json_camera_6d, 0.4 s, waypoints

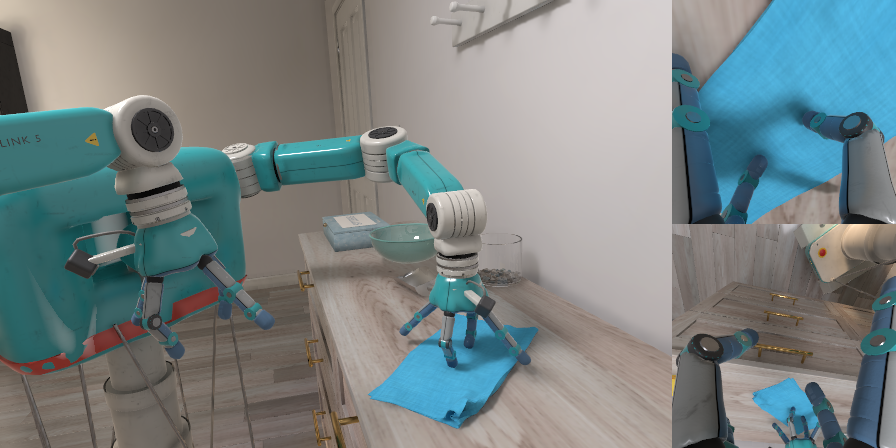R -149 114 492, 23 94 24, 40 -32 86, 64, tips 0 -39 123, 95 0 110, 0 39 123, -90 0 114. L 191 194 683, 9 97 21, -60 22 -77, 50, tips 0 31 122, 93 0 111, 0 -32 123, -96 0 108. Camera 1215, -9 -98 -20
{"right": {"position": [-0.149, 0.114, 0.492], "rotation": [-0.889, 0.100, 0.447, 0.397, -0.319, 0.861], "gripper": 0.064, "thumb": [0.000, -0.039, 0.123], "index": [0.095, 0.000, 0.110], "middle": [0.000, 0.039, 0.123], "ring": [-0.090, 0.000, 0.114]}, "left": {"position": [0.191, 0.194, 0.683], "rotation": [0.795, 0.052, -0.604, -0.600, 0.219, -0.770], "gripper": 0.050, "thumb": [0.000, 0.031, 0.122], "index": [0.093, 0.000, 0.111], "middle": [0.000, -0.032, 0.123], "ring": [-0.096, 0.000, 0.108]}}

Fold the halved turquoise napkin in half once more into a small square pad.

{"right": {"position": [-0.148, 0.114, 0.491], "rotation": [-0.889, 0.099, 0.447, 0.397, -0.319, 0.861], "gripper": 0.065, "thumb": [0.000, -0.039, 0.123], "index": [0.097, 0.000, 0.108], "middle": [0.000, 0.040, 0.123], "ring": [-0.094, 0.000, 0.110]}, "left": {"position": [0.192, 0.201, 0.685], "rotation": [0.795, 0.058, -0.603, -0.600, 0.221, -0.769], "gripper": 0.014, "thumb": [0.000, 0.017, 0.118], "index": [0.089, 0.000, 0.115], "middle": [0.000, -0.010, 0.115], "ring": [-0.089, 0.000, 0.114]}}
